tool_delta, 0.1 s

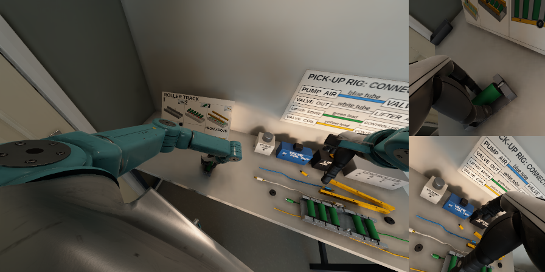R 336 321 199, 0 100 0, 57 0 82, 96, tips 15 -12 123, 21 106 124, 4 106 125. L 27 641 382, 0 100 0, 93 0 -36, 12, tips 15 -28 124, 15 -65 126, 6 -44 74. Base. Head 35 47. Camera 668, 0 73 68, 100 0 0

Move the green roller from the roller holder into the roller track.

L500500500500500500496t500497500i500505499m500500500 B500500500
